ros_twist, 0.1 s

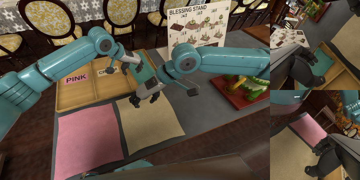R 368 -79 104, 5 1 -100, -13 99 0, 44, tips 15 18 124, 21 76 125, 4 76 125. L 546 -48 105, 16 3 -99, -22 98 0, 45, tips 15 -17 124, 21 -77 125, 4 -77 125. Base. Head -8 55. Camera 157 -10 508, 57 -8 -82, -14 -99 0

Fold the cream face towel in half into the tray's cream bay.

right_twist: {linear: {x: -0.128, y: -0.041, z: -0.053}, angular: {x: -0.03, y: 0.04, z: 0.06}}
right_gripper: {position: 0.044}
right_thumb: {thumb_x: 0.000, thumb_y: 0.000, thumb_z: 0.000}
right_index: {index_x: 0.000, index_y: 0.000, index_z: 0.000}
right_middle: {middle_x: 0.000, middle_y: 0.000, middle_z: 0.000}
left_twist: {linear: {x: -0.128, y: -0.043, z: -0.063}, angular: {x: -0.05, y: 0.21, z: 0.00}}
left_gripper: {position: 0.045}
left_thumb: {thumb_x: 0.000, thumb_y: 0.000, thumb_z: 0.000}
left_index: {index_x: 0.000, index_y: 0.000, index_z: 0.000}
left_middle: {middle_x: 0.000, middle_y: 0.000, middle_z: 0.000}
cmd_vel: {linear: {x: 0.000, y: 0.000}, angular: {z: 0.00}}
head: {pan: 0.00, tilt: 0.00}
